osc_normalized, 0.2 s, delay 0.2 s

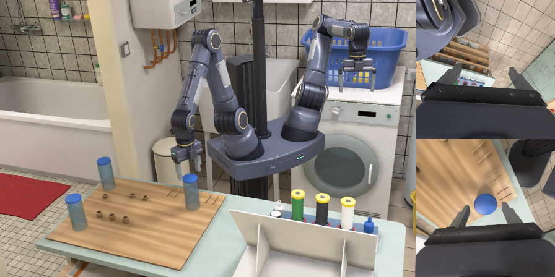R 155 -444 167, 0 0 -100, -19 98 0, 74. L 247 280 353, 17 -11 -98, 56 83 0, 110. Base. Camera 1595 -1024 1125, -80 37 -47, 46 89 -8

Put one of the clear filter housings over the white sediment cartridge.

[0.002, -0.003, -0.122, 0.000, 0.000, 0.000, -0.35, 0.000, 0.000, 0.000, 0.000, 0.000, 0.000, -1.00, 0.000, 0.000, 0.000]
